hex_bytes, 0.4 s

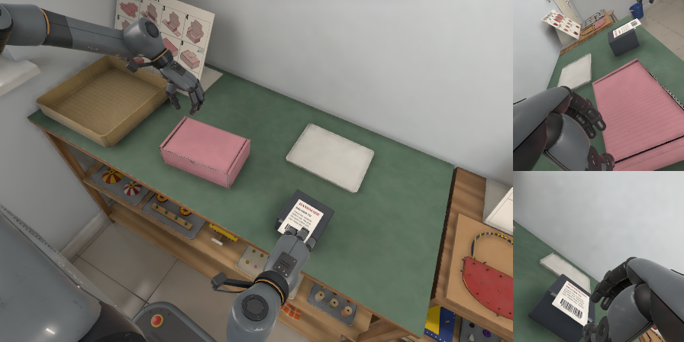R 120 640 251, 29 86 43, 48 -52 71, 29, tips 17 24 123, 26 69 125, 6 70 124, -15 69 121. L -175 637 690, -2 100 -9, -97 0 24, 31, tips 17 -23 123, 26 -71 124, 6 -70 124, -15 -71 121. Base. Camera 773, 6 81 58, 100 -7 0

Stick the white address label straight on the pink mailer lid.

887765A343ED7F97F0BCE8007F78007FF8037FF8007EB7FF800800800800800800800800800ACD800800800800800800800800800800800800800800800
